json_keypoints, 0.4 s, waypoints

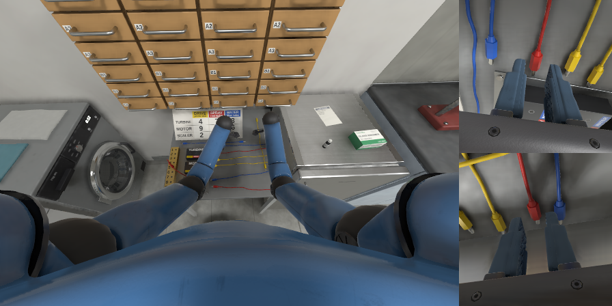R 578 -281 46, 0 -30 -95, 100 1 0, 24. L 558 54 45, -1 24 -97, -100 -4 1, 24. Base. Camera 97 -3 794, 50 -2 -86, -4 -100 0
{"right": {"points": [578.6, -245.2, 160.4, 556.4, -281.6, 46.0, 600.4, -281.4, 45.9]}, "left": {"points": [559.3, 24.5, 161.4, 535.7, 52.9, 45.2, 579.6, 54.4, 44.9]}, "base": [0.0, 0.0, 0.000]}

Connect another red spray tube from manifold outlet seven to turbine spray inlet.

{"right": {"points": [581.3, -246.8, 159.6, 559.2, -284.8, 45.8, 603.1, -284.7, 45.7]}, "left": {"points": [559.0, 20.0, 158.9, 535.7, 50.4, 43.1, 579.6, 51.7, 42.9]}, "base": [0.0, -0.1, 0.000]}
